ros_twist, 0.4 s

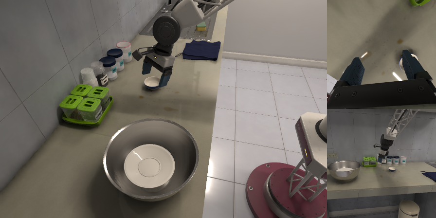R 853 173 150, 26 16 -95, 85 -50 15, 84. Camera 638 800 592, 21 -71 -68, -97 -26 -2

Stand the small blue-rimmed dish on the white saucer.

twist: {linear: {x: 0.055, y: -0.146, z: -0.014}, angular: {x: 0.15, y: 0.08, z: -0.69}}
gripper: {position: 0.094}
